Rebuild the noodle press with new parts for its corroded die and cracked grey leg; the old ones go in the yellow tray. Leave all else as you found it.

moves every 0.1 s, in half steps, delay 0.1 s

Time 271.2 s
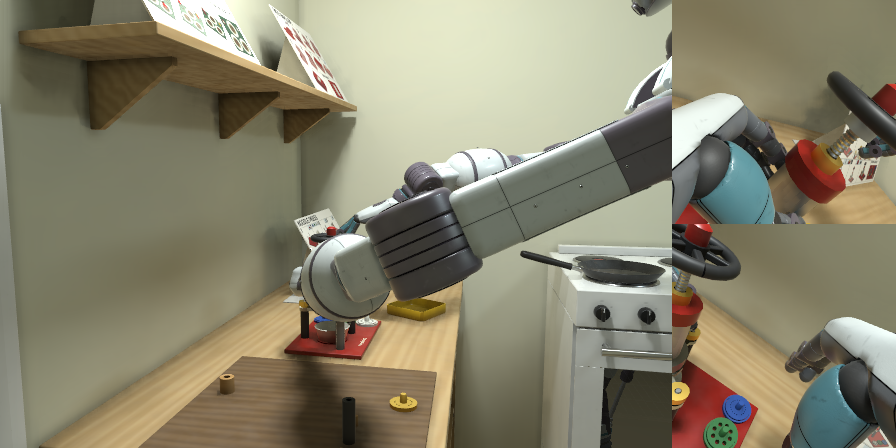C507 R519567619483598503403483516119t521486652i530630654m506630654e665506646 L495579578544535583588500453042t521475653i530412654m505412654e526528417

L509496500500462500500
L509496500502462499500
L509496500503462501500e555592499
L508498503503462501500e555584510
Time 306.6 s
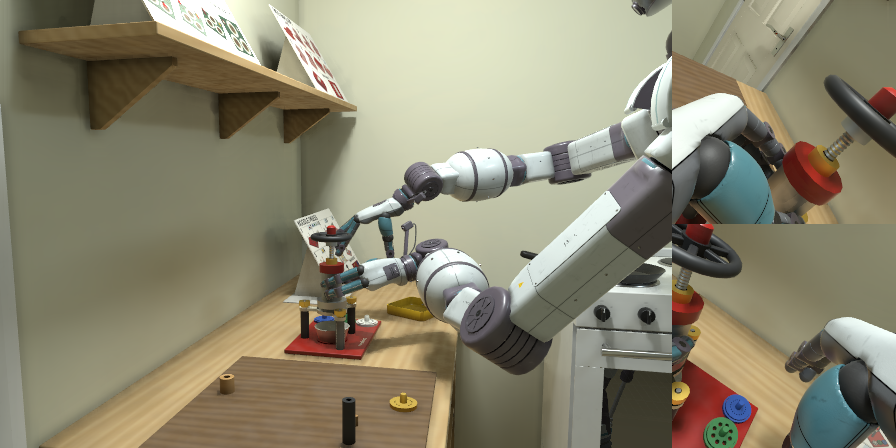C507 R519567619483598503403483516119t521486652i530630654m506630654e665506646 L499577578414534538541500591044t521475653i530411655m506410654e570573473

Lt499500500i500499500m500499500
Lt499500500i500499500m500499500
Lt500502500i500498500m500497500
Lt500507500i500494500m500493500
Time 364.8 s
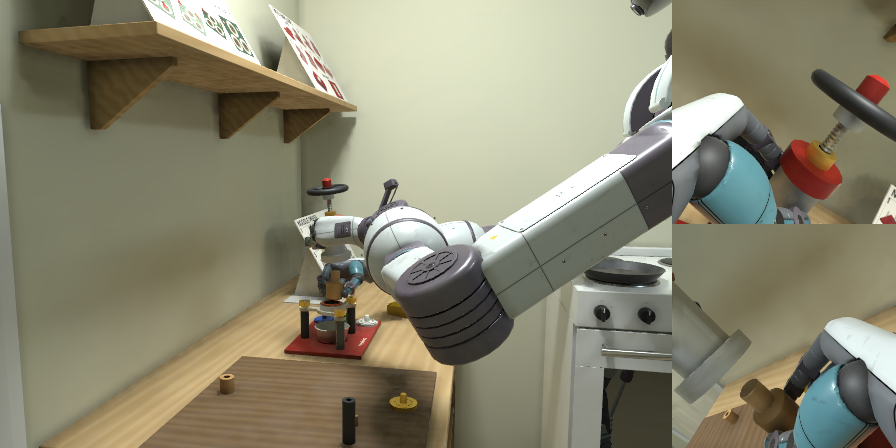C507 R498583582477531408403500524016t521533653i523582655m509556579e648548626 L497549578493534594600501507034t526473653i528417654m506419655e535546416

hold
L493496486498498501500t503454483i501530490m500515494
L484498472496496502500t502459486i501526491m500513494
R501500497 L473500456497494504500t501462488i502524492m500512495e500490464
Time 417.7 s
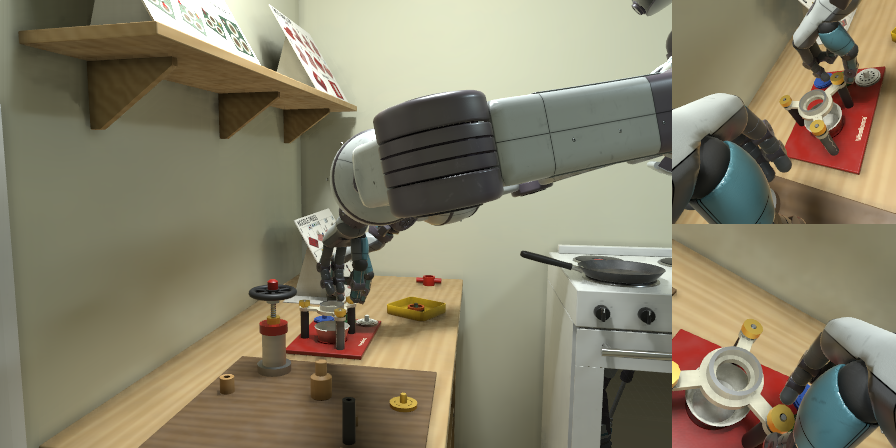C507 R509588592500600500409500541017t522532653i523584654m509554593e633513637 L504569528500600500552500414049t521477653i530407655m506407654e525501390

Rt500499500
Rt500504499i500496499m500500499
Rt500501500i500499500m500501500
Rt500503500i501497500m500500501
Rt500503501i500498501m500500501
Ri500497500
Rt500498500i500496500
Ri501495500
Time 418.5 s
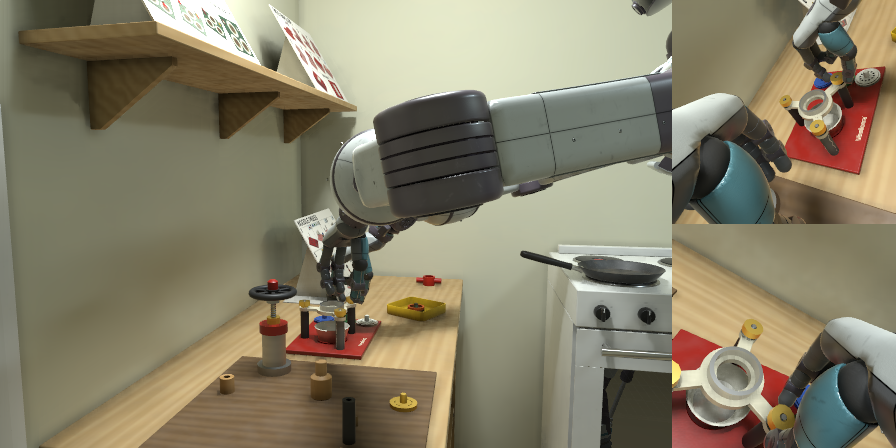C507 R509588592500600500409500541013t522534654i523580655m509554593e633513637 L504568528500600500552500414049t521477653i530407655m506407654e525501390

Ri500499500
Rt500506499i500498499m500500499
Rt500510498i500495498m500500496
Rt500510498i501494498
Rm500500496
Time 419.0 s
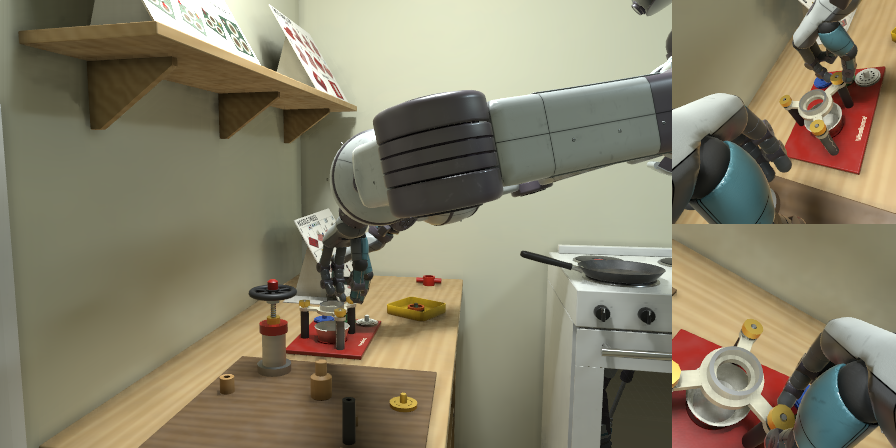C507 R509588592500600500409500541011t521535653i523578654m509554590e633513637 L504569528500600500552500414049t521477653i530407655m506407654e525501390

R500500500t501508499m500500496
Rt501509499i501494499m500500496
Rm500500496
Ri501493498m500500496
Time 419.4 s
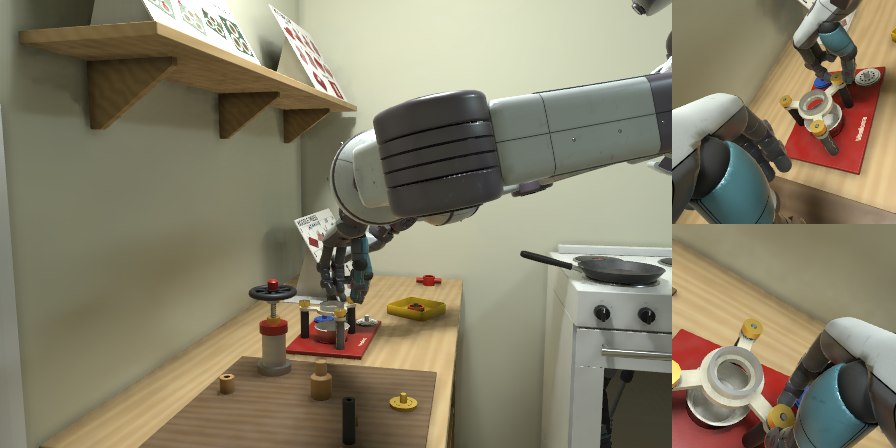C507 R509588592500600500409500541011t522536653i523579655m509555585e634513637 L504568528500600500552500414049t521477653i530407655m506407654e525501390

Rm500500496
Rt500509498m500500496
Rm500500497
Rm500501497
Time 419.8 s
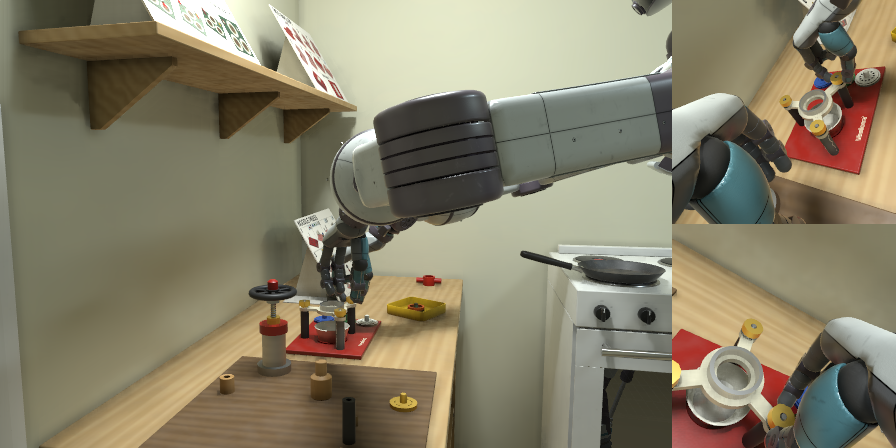C507 R509588592500600500409500541010t521536653i523579654m509555580e633513637 L504569528500600500552500414049t521477653i530407655m506407654e525501390

hold
hold
hold
hold
hold
hold
hold
R500500500
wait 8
R500500500500494500500
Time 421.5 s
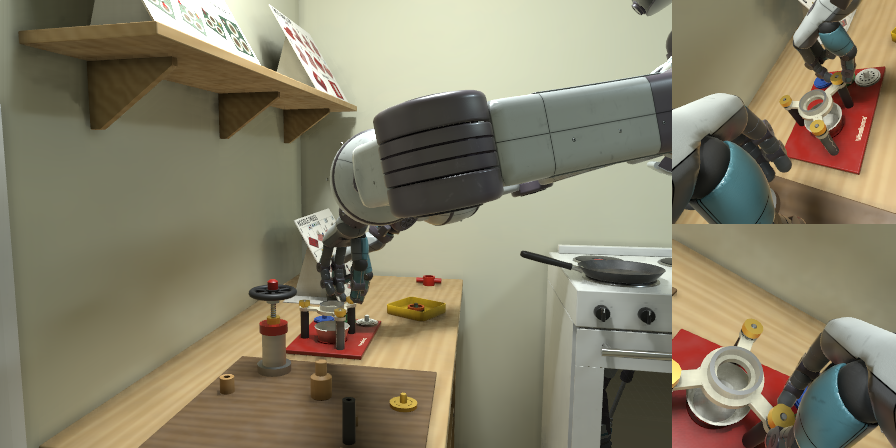C507 R509588592500600500409500541011t521536653i523579654m509556578e634513637 L504569528500600500552500414049t521477653i530407655m506407654e525501390

R500500500500482500500
R500500500500472500500
R500500500498468501500
R500500500498468501500
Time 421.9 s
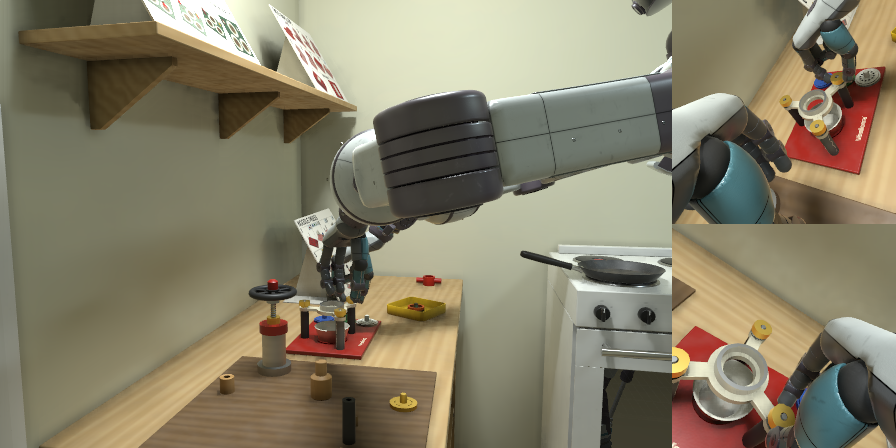C507 R509588592500600500404500527011t521536653i523579654m509556578e635512638 L504569528500600500552500414049t521477653i530407655m506407654e525501390

R500500500498468501500
R500500500500468500500
R501500502500468500500
R501500502498468501500
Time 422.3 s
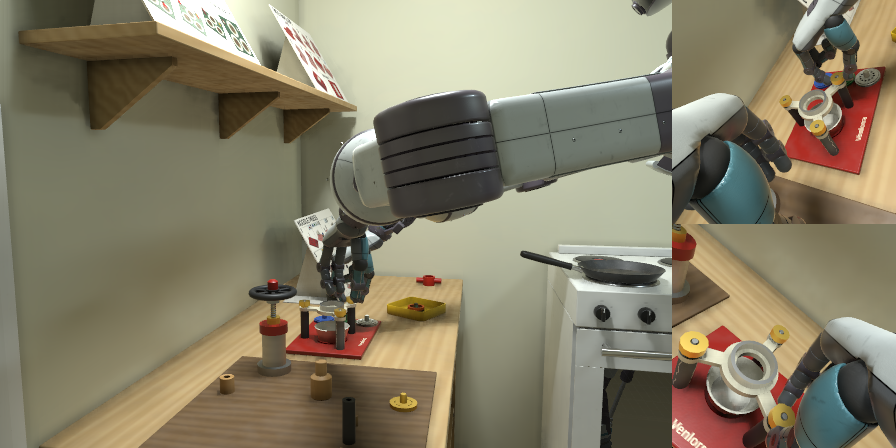C507 R509588592500600501400500501010t521537653i523579654m509556578e638510639 L504569528500600500552500414049t521477653i530407655m506407654e525501390

R501500502498470501500
R500500500500470500500
R500500500500468500500
R500500500498468501500
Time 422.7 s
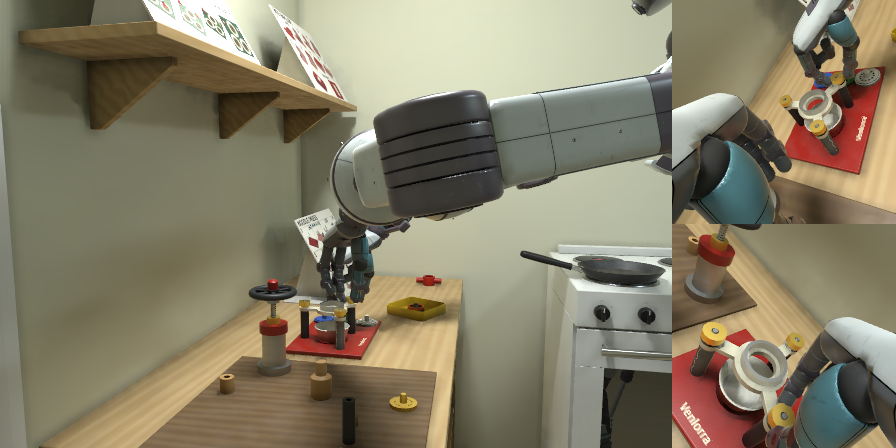C507 R509588592500600501402500478007t521539653i524577654m509556578e638508640 L504568528500600500552500414049t521477653i530407655m506407654e525501390

R500502500497470499500i501493498
R500500500499470498500i501494499
R498500501500468500500t501505499
R501500502500468500500t501506498i501494499
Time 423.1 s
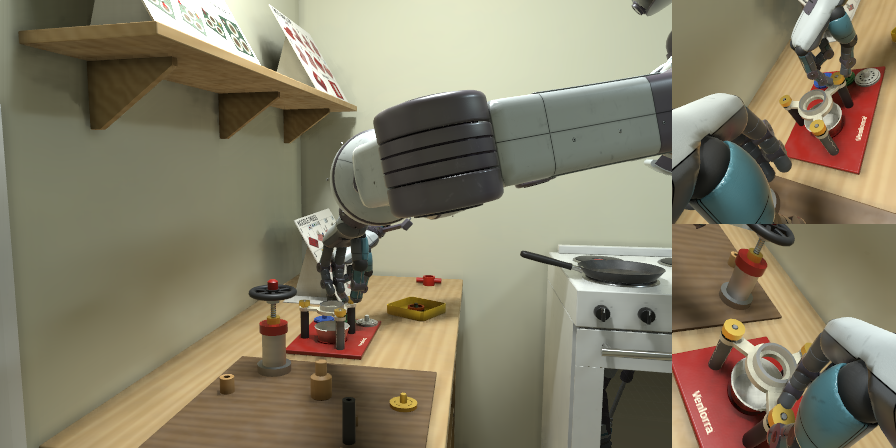C507 R509588592499600500410500456005t521540653i524575654m509556578e636508640 L504569528500600500552500414049t521477653i530407655m506407654e525501390

R501500502500468500500t501507498i501494499
R500500500499476498500
R500500500499488498500i501493498
Ri501492498
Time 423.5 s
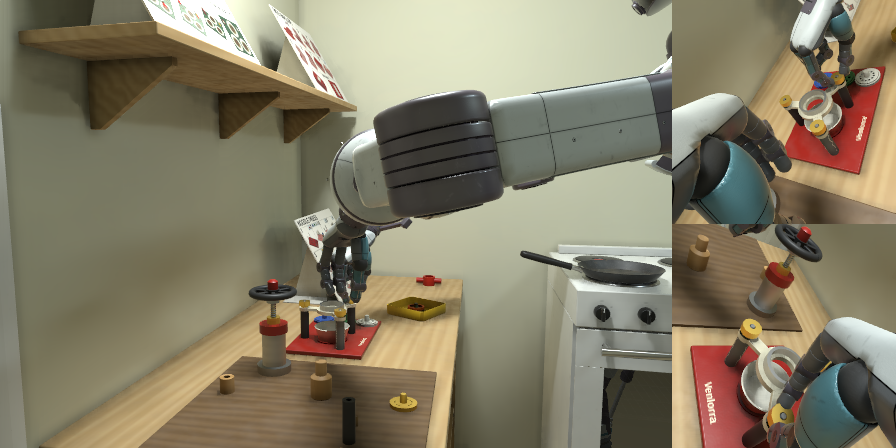C507 R509588592500600500419500441005t521541652i524576654m509556578e635509639 L504569528500600500552500414049t521477653i530407655m506407654e525501390

hold
hold
R500500500500488500500
R500500500500466500500
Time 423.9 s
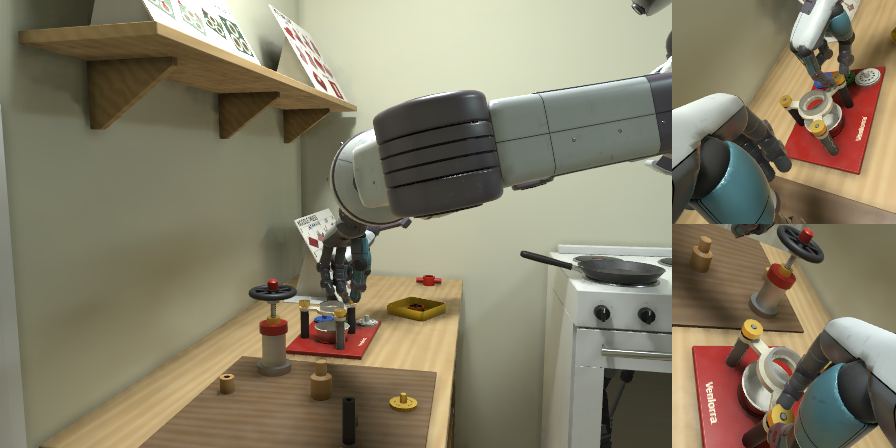C507 R509588592500600500420500441005t521541652i524576654m509556578e635509638 L504568528500600500552500414049t521477653i530407655m506407654e525501390

R500500500500450500500
R498500501500444500500
R498500501500442500500
R500500500502442499500
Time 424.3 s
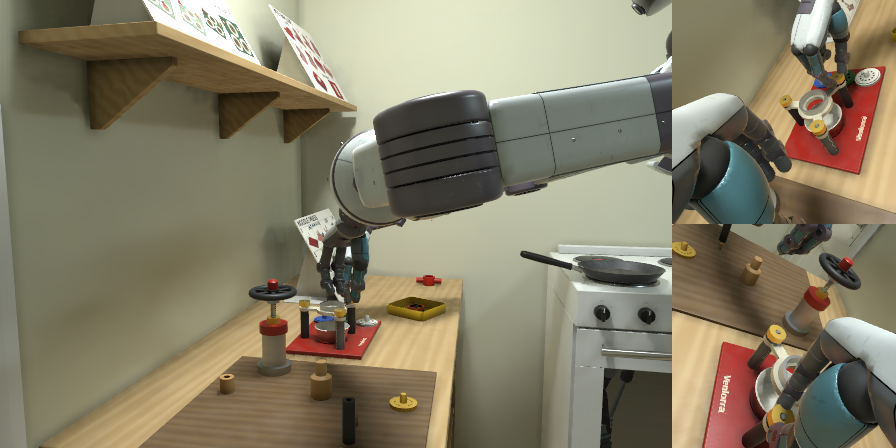C507 R509588592499600500450499413005t522541652i524576654m509556578e628514634 L504569528500600500552500414049t521477653i530407655m506407654e525501390

R500500500501442497500
R500500500501440497500
R498500501501440497500
R498500501502440499500
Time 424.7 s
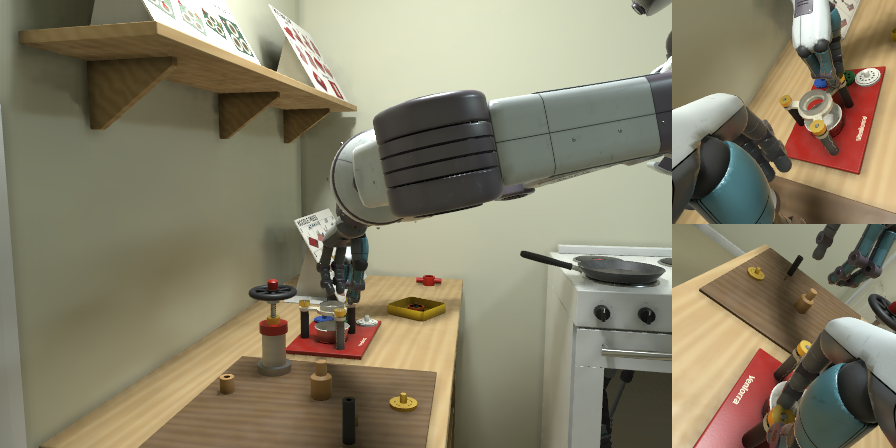C507 R509588592499600499492499400005t522541652i524576655m509556578e616516627 L504569528500600500552500414049t521477653i530407655m506407654e525501390

R500500500502438499500
R500500500504436498500
R500500500504432498500
R498500501504426498500
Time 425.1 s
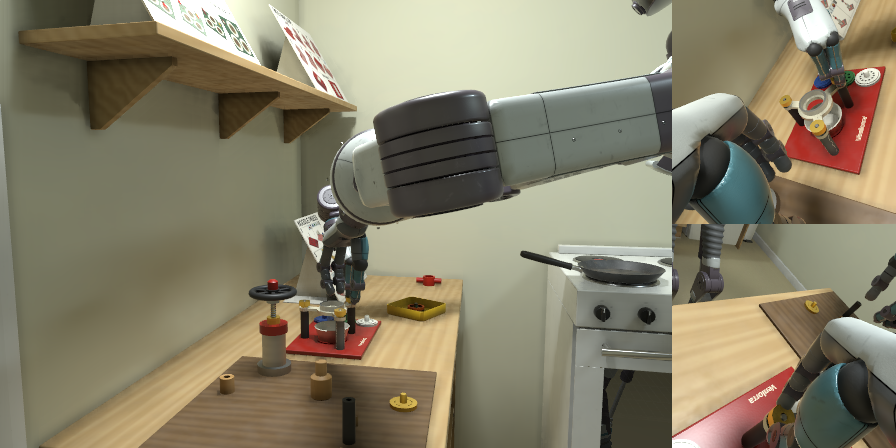C507 R509588592498600499532499405005t522540652i524576654m509556578e607516621 L504568528500600500552500414049t521477653i530407655m506407654e525501390

R500500500504422498500
R500500500505424497500
R500500500505440497500
R500500500504458498500
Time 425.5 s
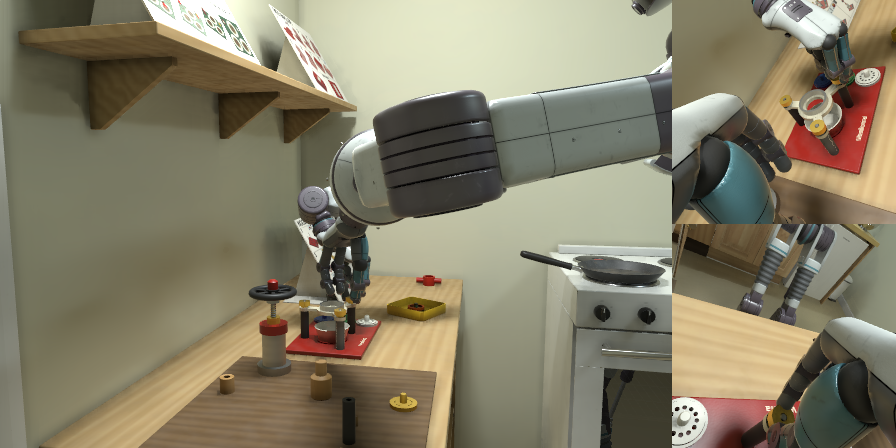C507 R509588592499600499579500439005t522540652i524575654m509556578e593514609 L504569528500600500552500414049t521477653i530407655m506407654e525501390

R501500502504466498500
R499500503504466498500
R498500501502466499500
R500500500503468501500
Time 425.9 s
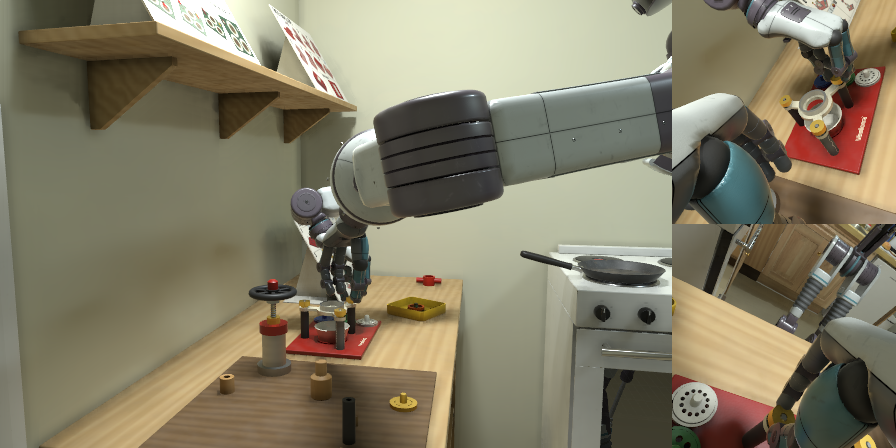C507 R509588592500600499591500458005t521540652i524576654m509556578e590513607 L504568528500600500552500414049t521477653i530407655m506407654e525501390

R500500500503468501500
R501500502502478499500
hold
hold
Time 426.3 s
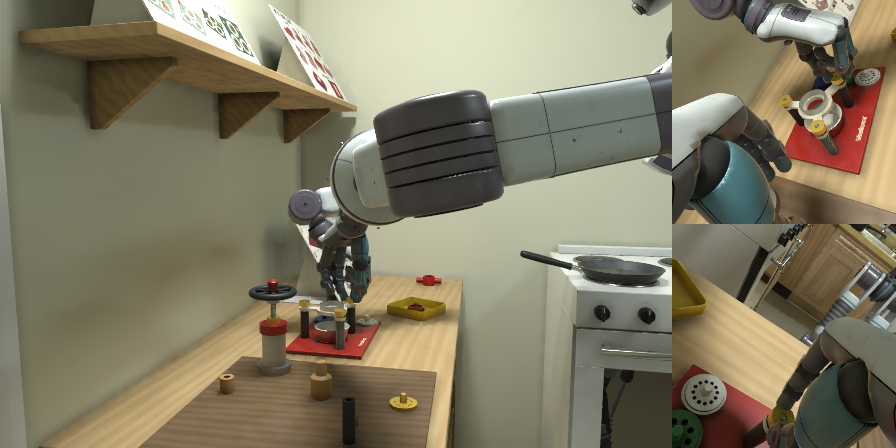C507 R509588592500600500597500476005t521540652i524576654m509556578e588512605 L504569528500600500552500414049t521477653i530407655m506407654e525501390

R500500500500500500500
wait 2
R500498500t499508499e499488503
Re497484504
hold
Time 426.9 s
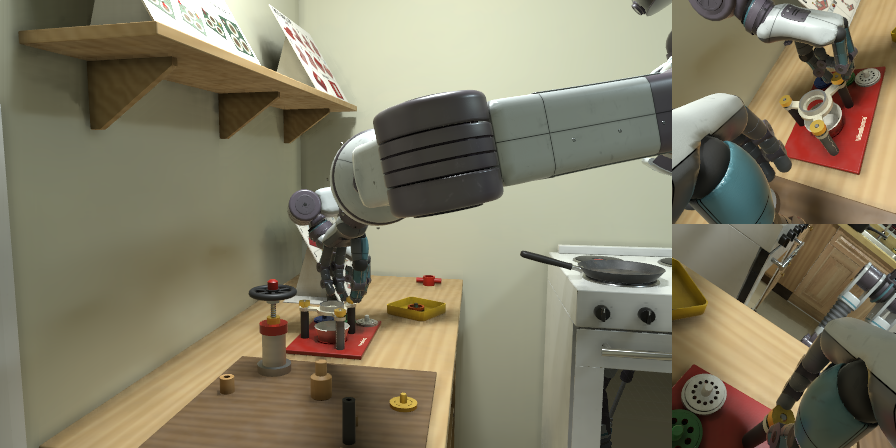C507 R509588592500600500597500476005t521540653i524575654m509556578e588511605 L504569528500600500552500414049t521477653i530407655m506407654e525501390

R501498502
Re498488501
R500496500
Rt502508498
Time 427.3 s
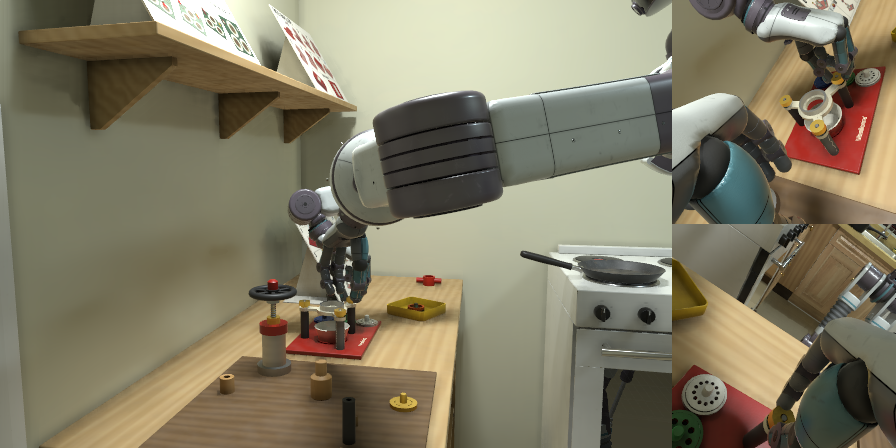C507 R509587592500600500597500476005t520540653i524576655m509556578e587508606 L504568528500600500552500414049t521477653i530407655m506407654e525501390

R500500500
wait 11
R500500500
hold
hold
hold
hold
Rt501505499i501495499
Rt500501500i500499500
Rt500499500i500501500
hold
Rt500499500i500501500
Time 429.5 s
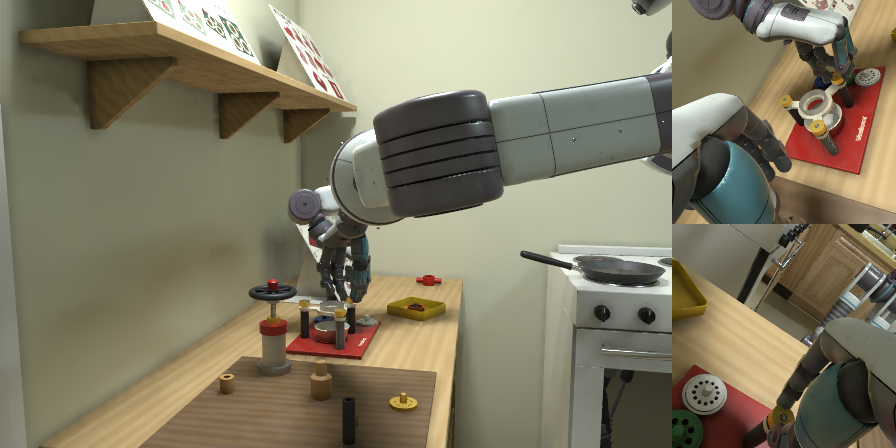C507 R509587592500600500597500476008t520538653i524578655m509556578e587508606 L504569528500600500552500414049t521477653i530407655m506407654e525501390

Rt500499500
Rt500496500i499504500
Rt501492500i499507500m500499505
Rm500499507
Rt501496500m500500507
Rm500500508
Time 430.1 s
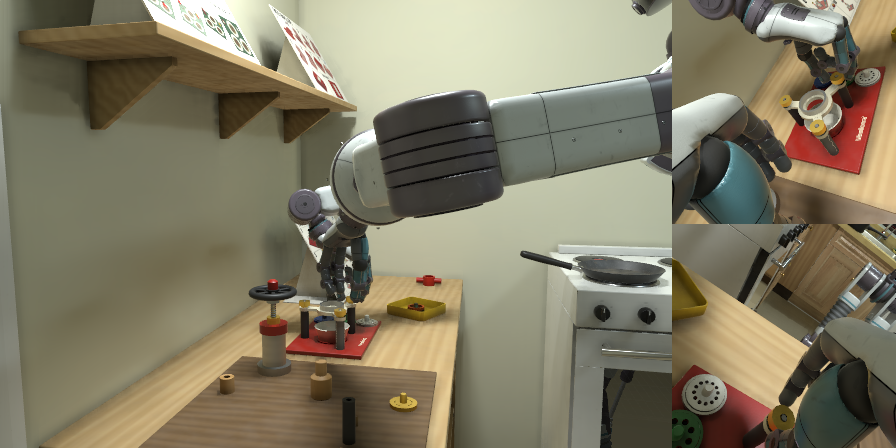C507 R509587592500600500597500476017t521532653i523584655m509555583e587508606 L504569528500600500552500414049t521477653i530407655m506407654e525501390

Rm500500503
Rm500500503
Rm500500503
hold
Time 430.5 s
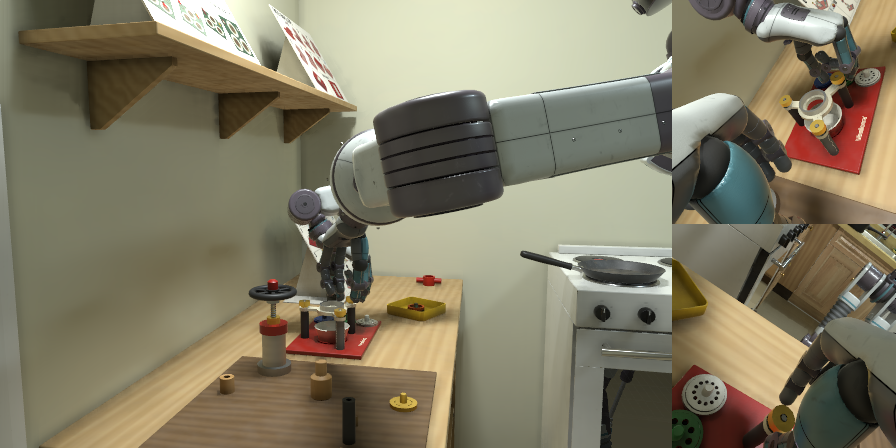C507 R509587592500600500597500476019t521531653i523585655m509555589e587508605 L504569528500600500552500414049t521477653i530407655m506407654e525501390

Rm500500502
Rm500500502
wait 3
R500500500500508500500
R500500500500530500500
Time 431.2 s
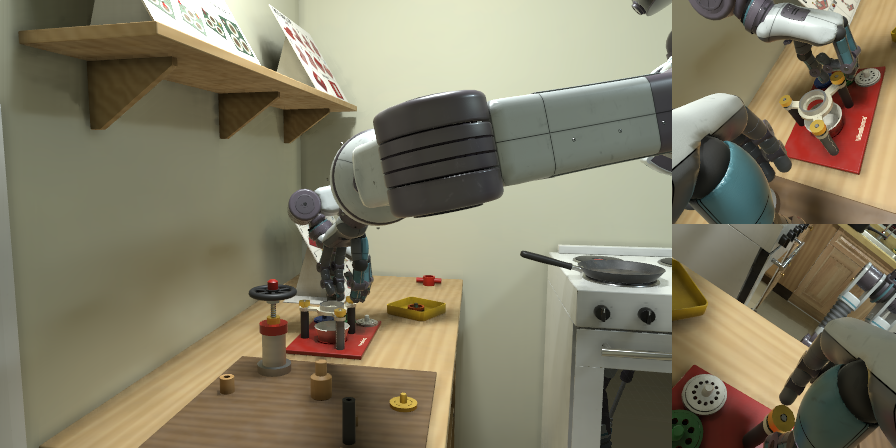C507 R509587592500600500597500476018t521531653i523585655m509554593e587508605 L504569528500600500552500414049t521477653i530407655m506407654e525501390

R500500500500552500500
R501502502500562500500
R501500502498564501500
R501500502498564501500
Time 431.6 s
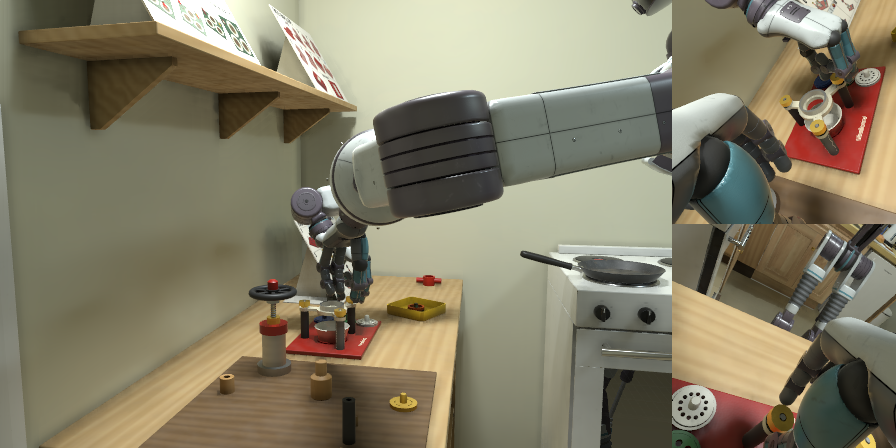C507 R509588592500600501581500442018t521531653i523585655m509554593e592512609 L504569528500600500552500414049t521477653i530407655m506407654e525501390

R503500501498564501500
R503500501498564501500
R503500501498564501500
R500500500498562501500
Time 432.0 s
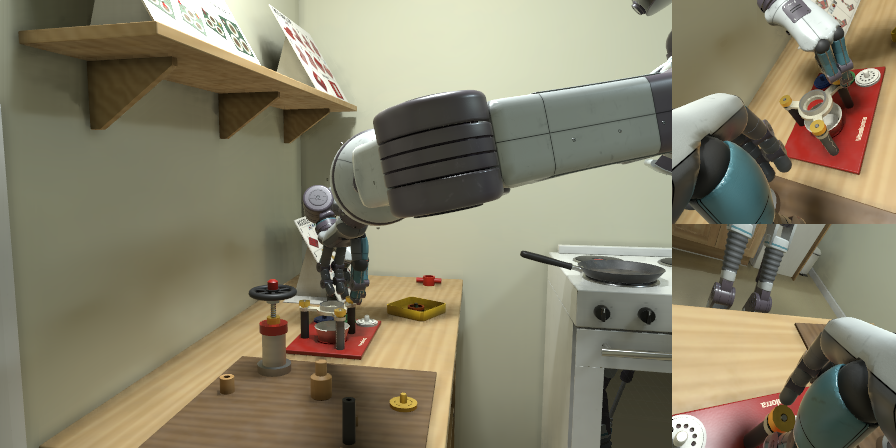C507 R509588592501600501551500414018t521531653i523585655m509554593e599515615 L504569528500600500552500414049t521477653i530407655m506407654e525501390

R500500500496562502500
R500500500497562504500
R500500500500486500500
hold
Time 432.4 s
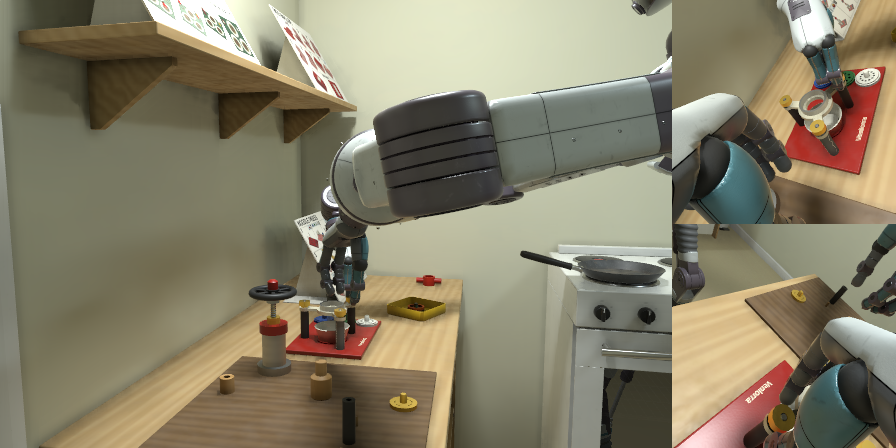C507 R510588593501600501507501400018t521531653i523585655m509554593e609519622 L504569528500600500552500414049t521477653i530407655m506407654e525501390

hold
hold
hold
R504498503500498500500t500499500i499501500e496490500 L504496503
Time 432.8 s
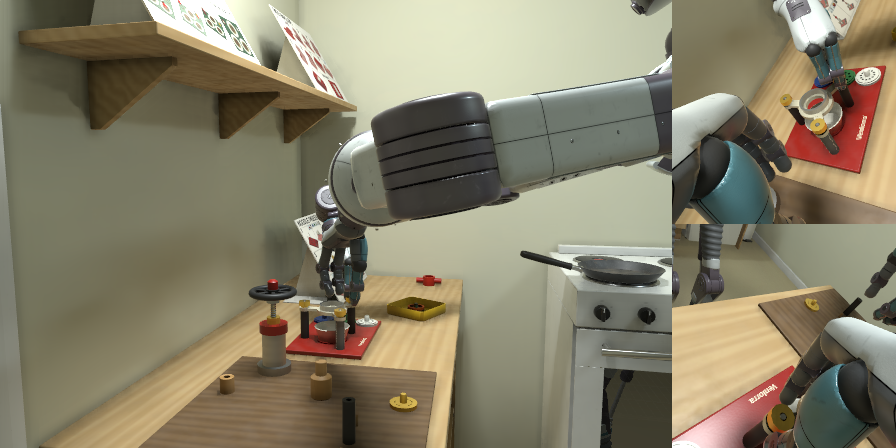C507 R509588592501600501525500403019t521531653i523585655m509554593e606518620 L504569527501600500552500414049t521477653i530407655m506407654e525501390

R503500501500494500500t500495500i499505500
R499500498500492500500t500492500i499508500
R499502498500490500500t500492500i499508500
R498500501500490500500
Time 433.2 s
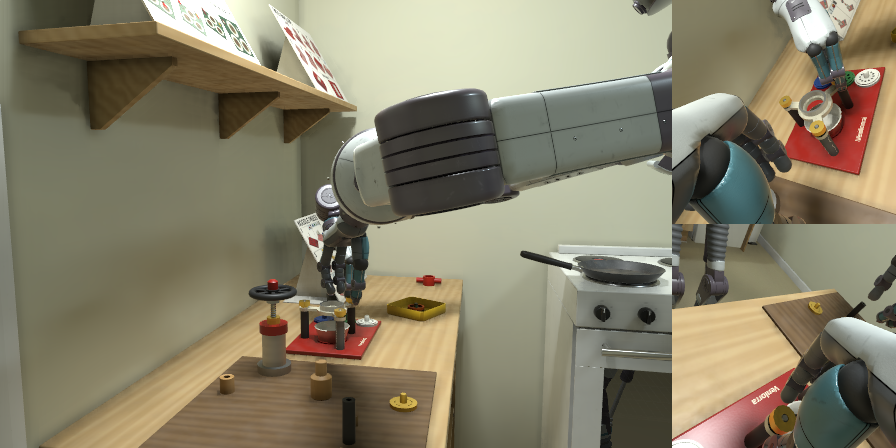C507 R509588592501600500529500404027t521525653i522591655m509554593e605517619 L504569528500600500552500414049t521477653i530407655m506407654e525501390

R498498501502492499500
R500500500502492499500
R501500497500492500500
R500500500500492500500
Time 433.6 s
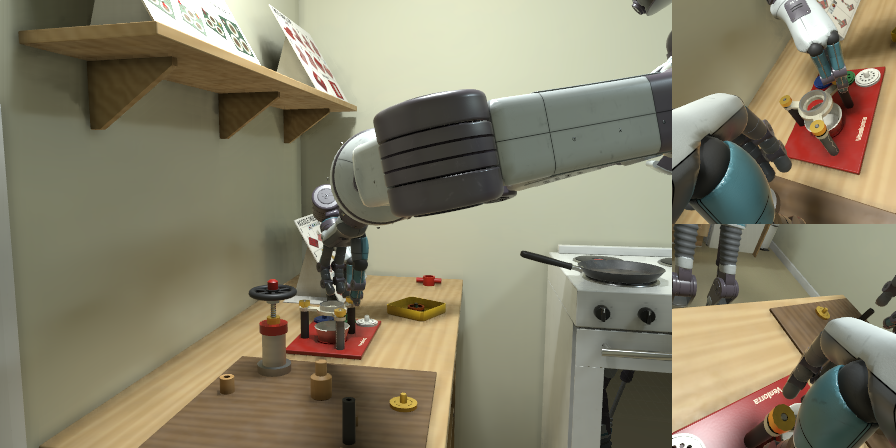C507 R509588592501600501536501407032t521522653i521594655m509554593e603517618 L504568528500600500552500414049t521477653i530407655m506407654e525501390

R500500500
hold
hold
hold
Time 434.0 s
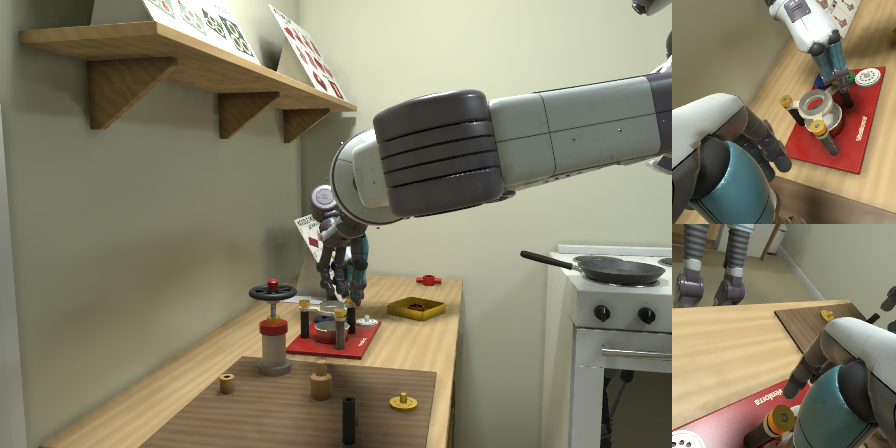C507 R509588592501600501538501408032t521522653i521594655m509554593e602517617 L504568528500600500552500414049t521477653i530407655m506407654e525501390

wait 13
R500500500500512500500
R500500500500534500500
R500500500500552500500
R501500502498558501500
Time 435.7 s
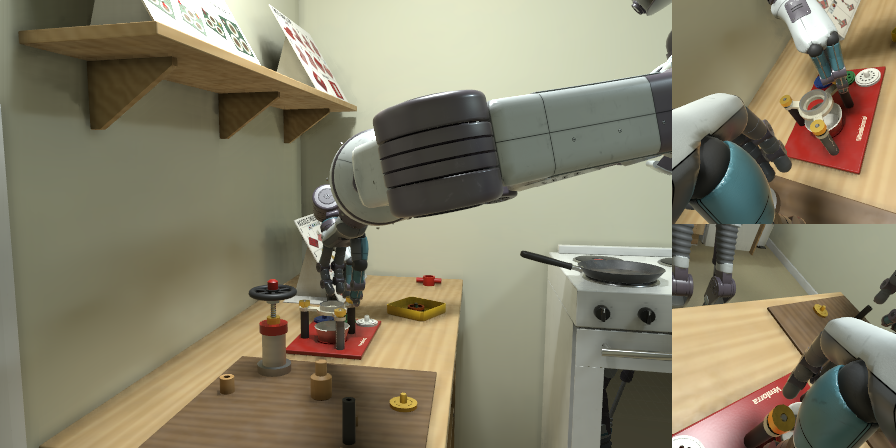C507 R509588592501600501523501403032t521522653i521594655m509554593e608518621 L504569528500600500552500414049t521477653i530407655m506407654e525501390

R501500502498558501500
R501500502499558503500
R502500499499556503500
R502500499498556501500
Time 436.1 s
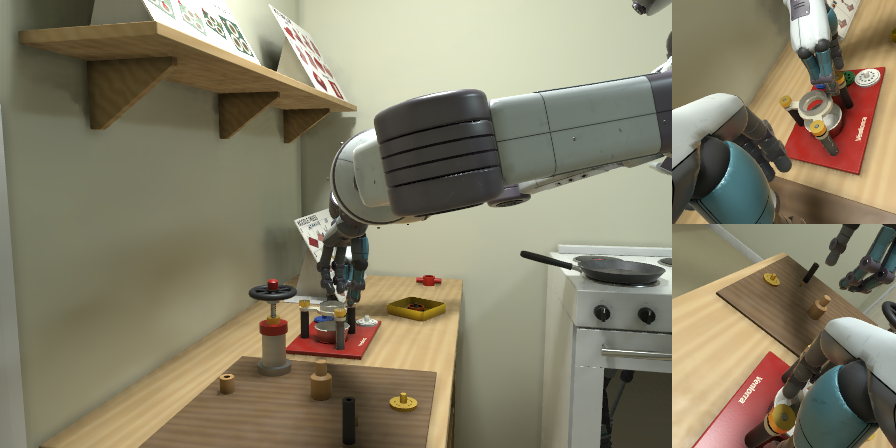C507 R509588592502600501486501401032t521522653i521594655m509554593e617520626 L504568528500600500552500414049t521477653i530407655m506407654e525501390

R500500500498558501500
R500500500499558503500
R500500500499558503500
R500500500499558503500
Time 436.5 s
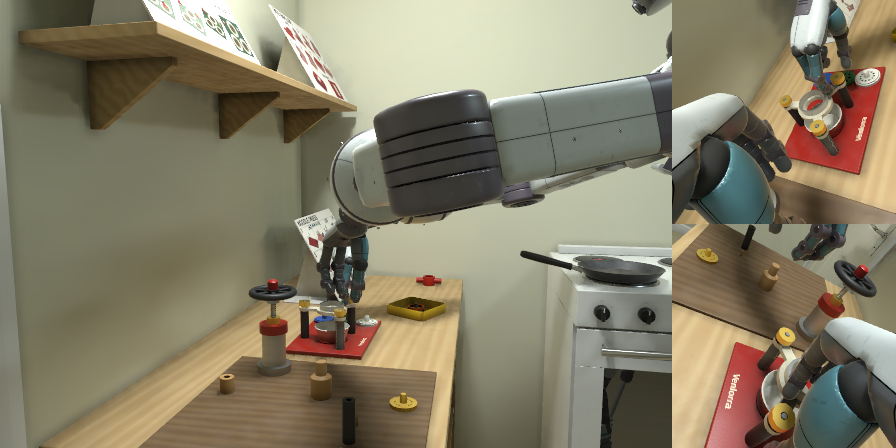C507 R509588592503600500447502415032t521521653i522593655m509554593e628521632 L504568528500600500552500414049t521477653i530407655m506407654e525501390

R499500498499554503500i499503500
R499502498499548503500
R499504498499546503500
R499502498501544502500
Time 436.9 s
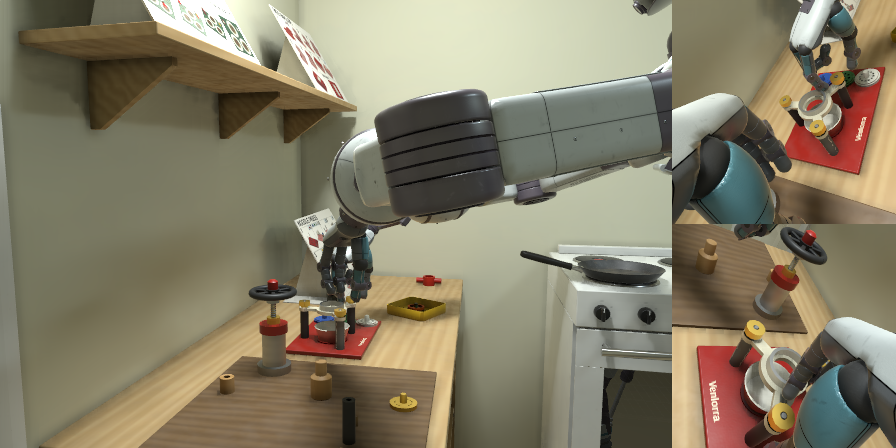C507 R509587592502600499418501443032t521521653i522593655m509554593e637519636 L504568528500600500552500414049t521477653i530407655m506407654e525501390

R499500498500542500500
R499500498500542500500
R500500500500542500500
R500500500501540502500
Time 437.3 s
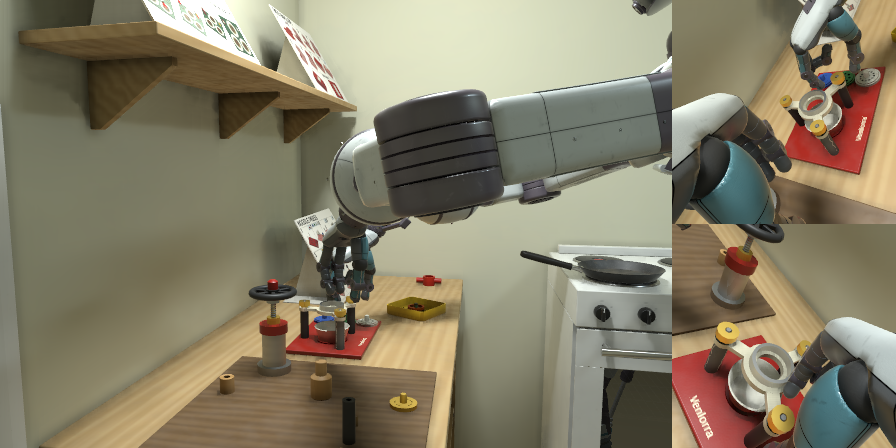C507 R509588592501600498403501475033t521521653i521595655m509554593e640520637 L504568528500600500552500414049t521477653i530407655m506407654e525501390

R500500500501542502500
R500500500502544499500
R500500500502546499500
R500500500502544499500
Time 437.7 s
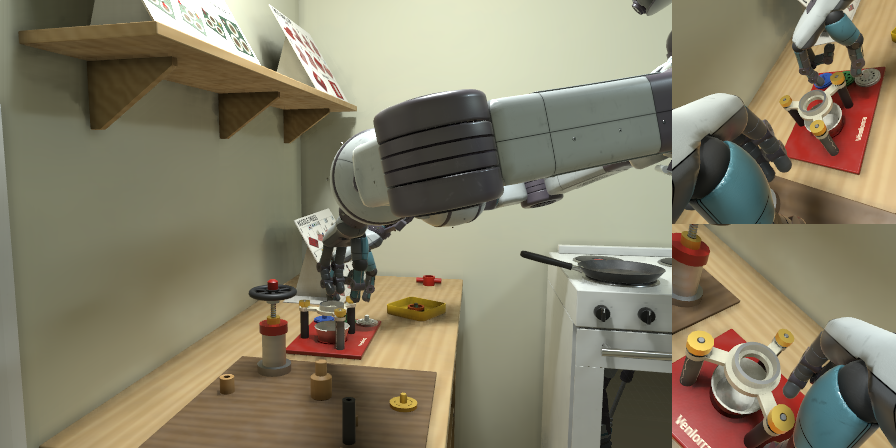C507 R509588592501600498400501507033t521521653i521595655m509554593e641523636 L504568528500600500552500414049t521477653i530407655m506407654e525501390

R500502500500530500500
hold
R500500500
R500500500502500499500
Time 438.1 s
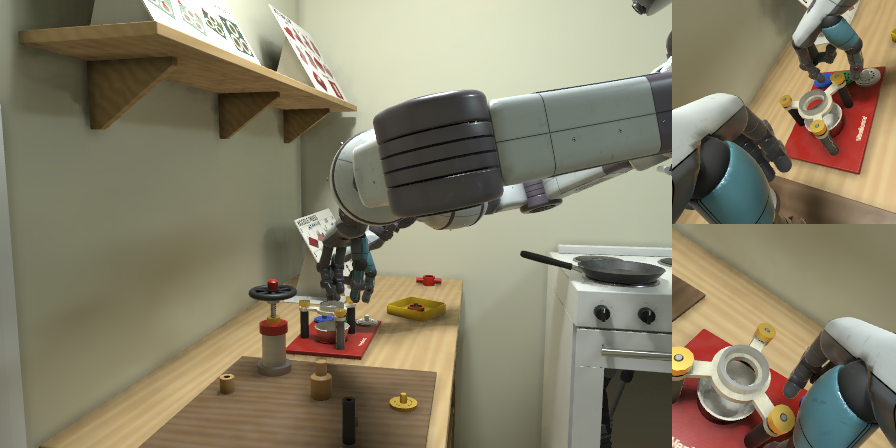C507 R509588592500600498403501524033t521521653i521595655m509554593e640525635 L504568528500600500552500414049t521477653i530407655m506407654e525501390

hold
R500500500
hold
hold
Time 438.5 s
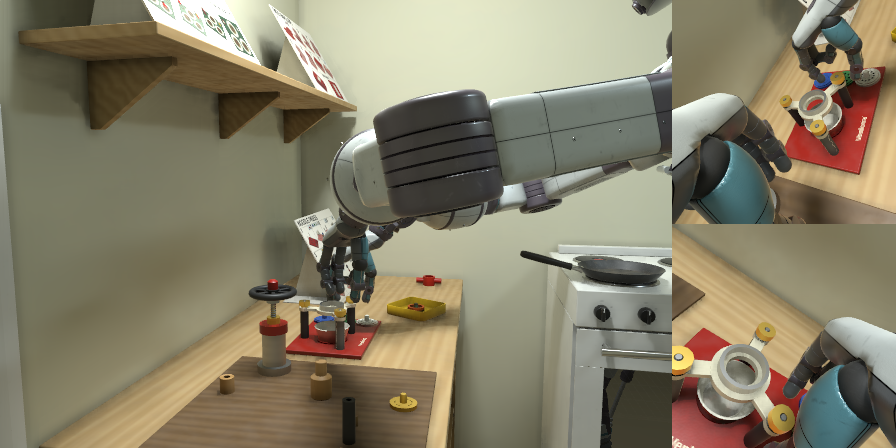C507 R509588592500600498403501524033t521521653i521595655m509554593e640525635 L504568528500600500552500414049t521477653i530407655m506407654e525501390

hold
Rt500504500i500496500
Rt501506500i501494500
Ri501494500
Rt500505500i501494500
Rt500504500i501494500
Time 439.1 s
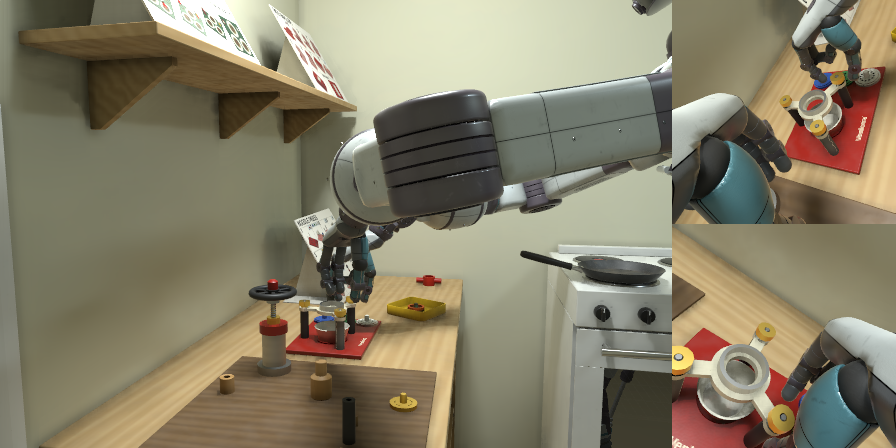C507 R509588592500600498403501524026t522526653i522590655m509554593e640525635 L504568528500600500552500414049t521477653i530407655m506407654e525501390

Rt500504500i501494500
Rt500504500i501494500
Rt500505500i500494500
Rt500505500i500495500
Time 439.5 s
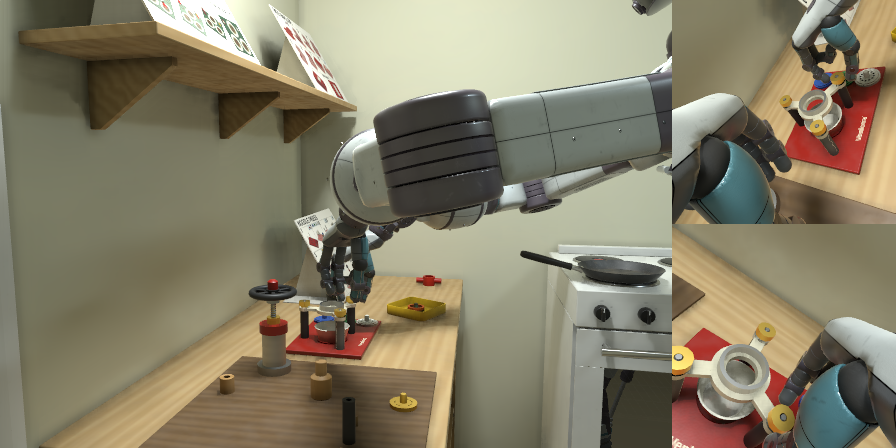C507 R509588592500600498403501524016t522531654i523582655m509554593e640525635 L504568528500600500552500414049t521477653i530407655m506407654e525501390

Rt499505500i500494500
Rt500505500i500499500
Rt500501499i501497499
Rt500504499i501494499m500500499
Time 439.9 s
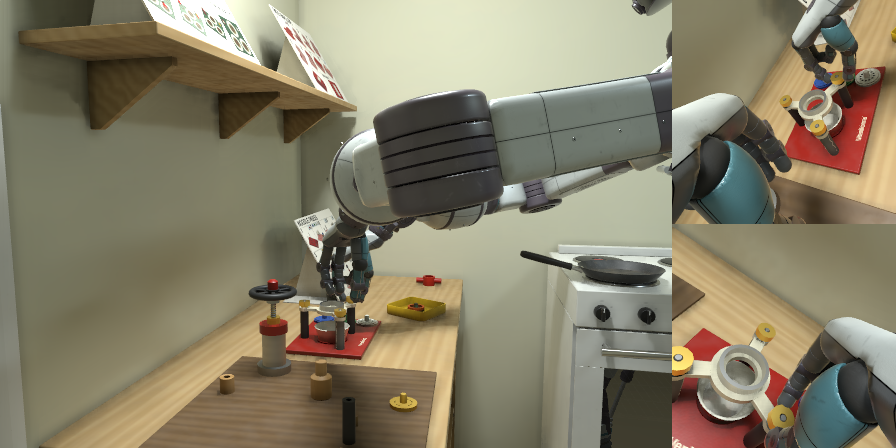C507 R509588592500600498403501524011t521536654i523579655m509554593e640525635 L504568528500600500552500414049t521477653i530407655m506407654e525501390

Rt500507498i501490498m500500496
Rt501510498i502488497
Rm500500496
Rm500500496
Rm500500496
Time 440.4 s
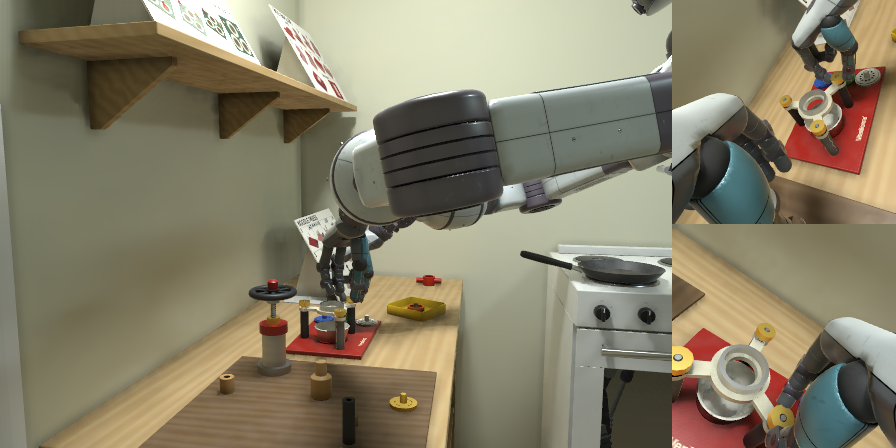C507 R509588592500600498403501524009t522536653i524578655m509555589e640525635 L504569528500600500552500414049t521477653i530407655m506407654e525501390

Rm500500496
hold
Rm500500496
R500500500
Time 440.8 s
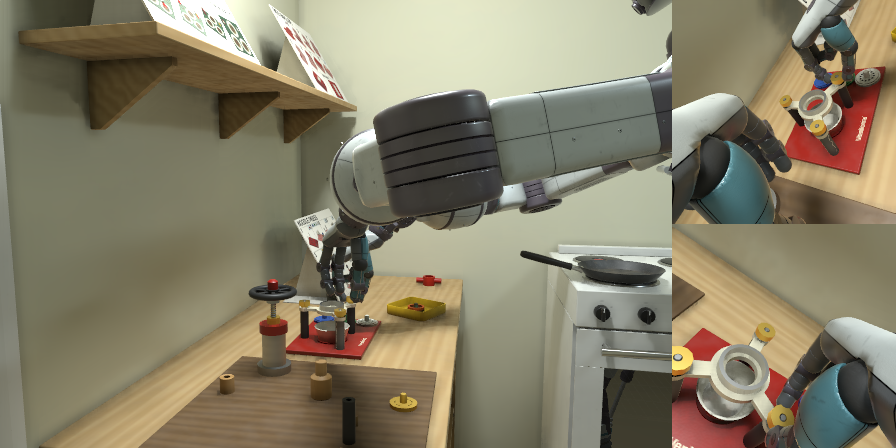C507 R509588592500600498403501524009t522537653i524578655m509555584e640525635 L504569528500600500552500414049t521477653i530407655m506407654e525501390

Rm500500496
hold
Rm500501498
hold
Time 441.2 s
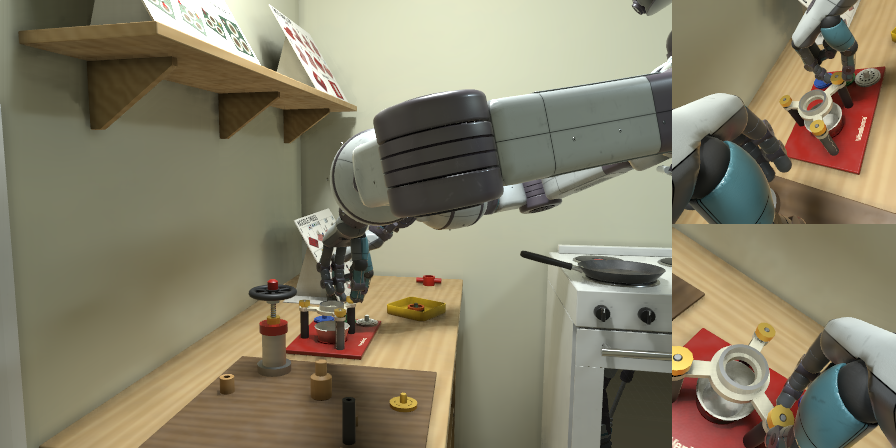C507 R509588592500600498403501524010t522536653i524578655m509556579e640525635 L504568528500600500552500414049t521477653i530407655m506407654e525501390

hold
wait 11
R500500500500492500500
R500500500500476500500
R500500500500462500500
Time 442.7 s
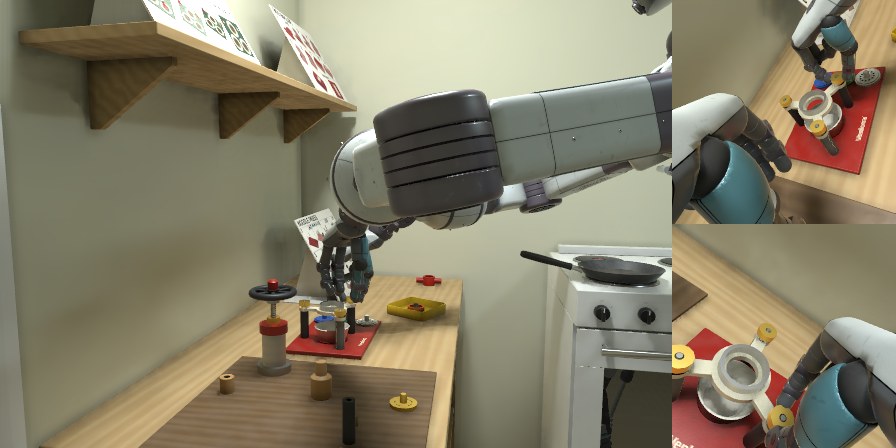C507 R509588592500600499401501517010t522536653i524578655m509556579e640524636 L504568528500600500552500414049t521477653i530407655m506407654e525501390

R502500499500458500500
R502500499498458501500
R500500500498456501500
R500500500500458500500
